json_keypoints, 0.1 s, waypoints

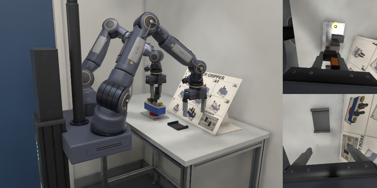R 481 -227 949, -1 0 -100, 100 5 -1, 110. L 426 36 981, 0 0 -100, 100 1 0, 36. Base. Camera -314 -1079 1326, 49 84 -24, 87 -50 0
{"right": {"points": [482.0, -227.3, 1069.0, 416.3, -230.2, 949.4, 546.2, -223.9, 948.6]}, "left": {"points": [426.3, 36.1, 1100.8, 454.6, 36.2, 980.8, 398.1, 35.8, 980.8]}, "base": [0.0, 0.0, 0.000]}

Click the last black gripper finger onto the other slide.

{"right": {"points": [481.4, -226.3, 1068.2, 416.2, -229.3, 948.4, 546.1, -224.1, 948.1]}, "left": {"points": [426.4, 36.3, 1094.8, 436.3, 36.2, 974.8, 416.4, 35.8, 974.8]}, "base": [0.6, -0.4, 0.001]}
